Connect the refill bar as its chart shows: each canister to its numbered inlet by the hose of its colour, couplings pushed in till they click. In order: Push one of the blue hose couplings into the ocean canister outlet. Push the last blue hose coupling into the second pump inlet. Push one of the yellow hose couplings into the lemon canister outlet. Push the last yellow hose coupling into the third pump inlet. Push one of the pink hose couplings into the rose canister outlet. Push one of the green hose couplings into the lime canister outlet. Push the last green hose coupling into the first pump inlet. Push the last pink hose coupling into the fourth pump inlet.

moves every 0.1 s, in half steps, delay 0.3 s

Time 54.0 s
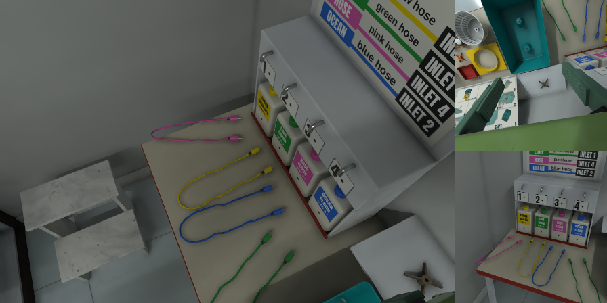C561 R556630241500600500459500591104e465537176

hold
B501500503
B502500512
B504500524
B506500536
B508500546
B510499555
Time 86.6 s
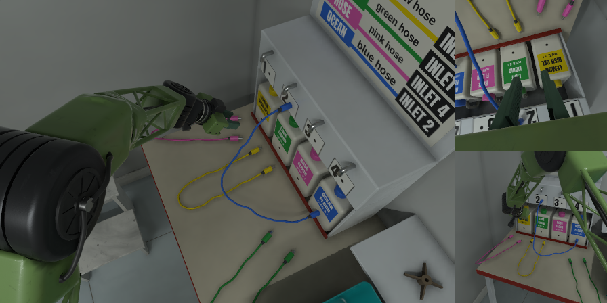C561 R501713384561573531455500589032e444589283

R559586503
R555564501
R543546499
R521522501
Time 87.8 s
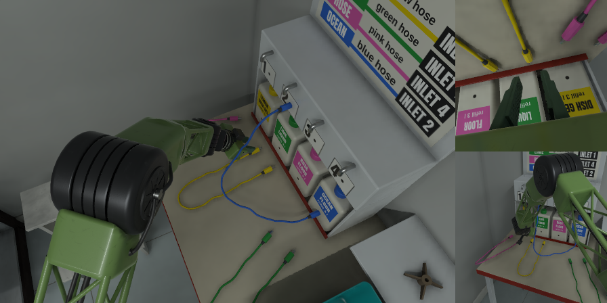C561 R515744385559574531454499589032e456609293

R522546508
R516540507502500499500
R511536507
R507522505
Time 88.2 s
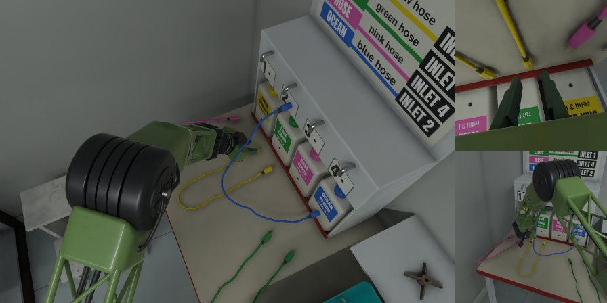C561 R519752387561572532453500588032e459617297

R503512500
hold
hold
hold
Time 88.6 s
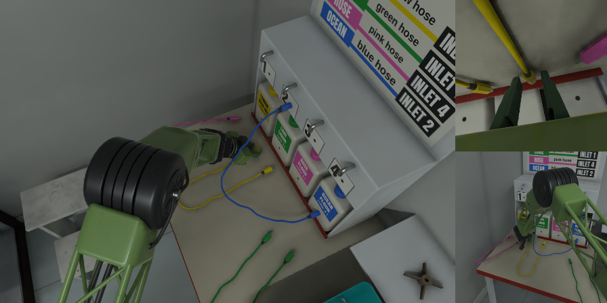C561 R522758388561572533453500588032e461622299

R500500500500500500468
hold
hold
hold
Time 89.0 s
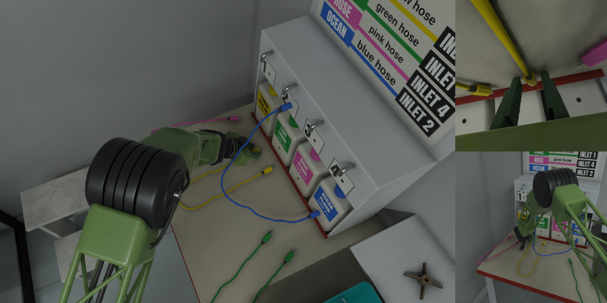C561 R521759388561572533453500588031e461622299

hold
hold
hold
hold
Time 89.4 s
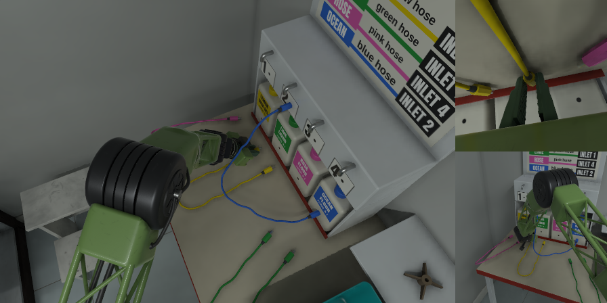C561 R522759388561572533453500588016e461622299

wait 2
R493474498
R486446499
R475420507500504500500
R468416524500506500500
R452440549499508498500
R446474573500508500500
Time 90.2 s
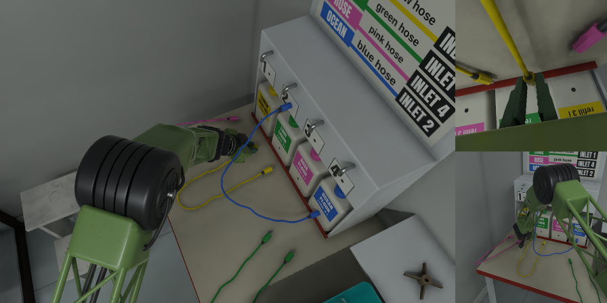C561 R519748388562572533454499589016e458615296

R470518584500506500500
R504538577500504500500
R527546555
R531540534
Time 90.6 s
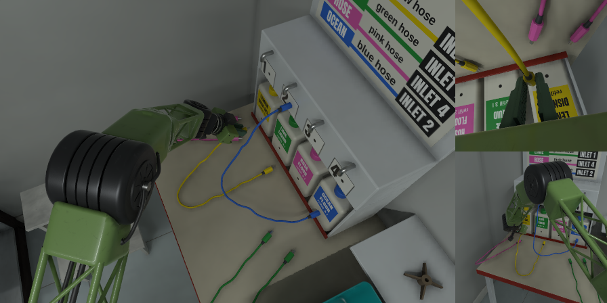C561 R509742402563572529459500591016e449619300

R523520515
R509508505
hold
hold
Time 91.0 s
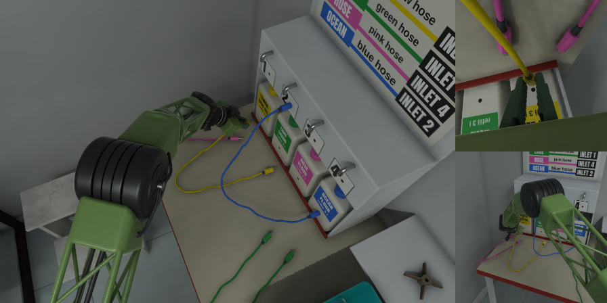C561 R515750411563572528460500592016e452632305

R512494498
R522488498
R524488498
R518492500
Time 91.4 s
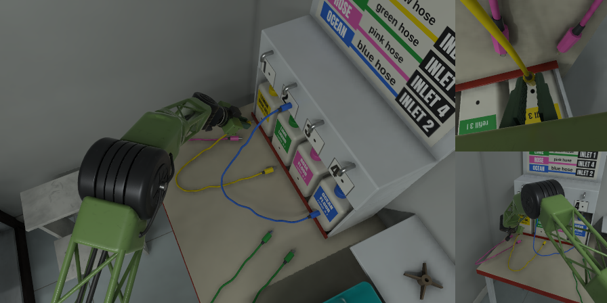C561 R515750411563572528460500591016e453632305

R514494501500500497500
R510496502
R507500502
hold
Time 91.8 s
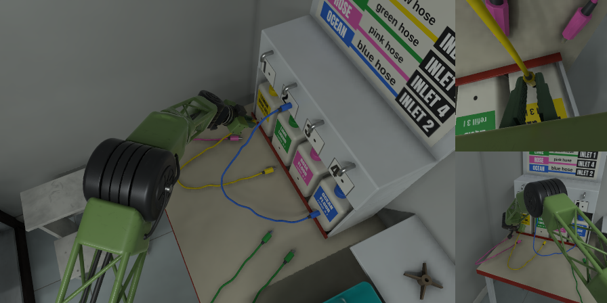C561 R520747411564572528460500591016e455631304

hold
hold
R501500502
R505500503
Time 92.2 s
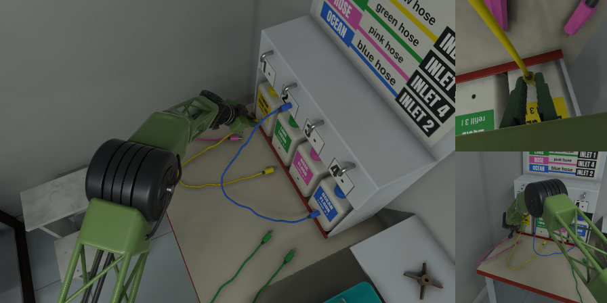C561 R521747411564571528460500591016e456632304

R509500505
R511500504
R512498505
R514498507
R514500507
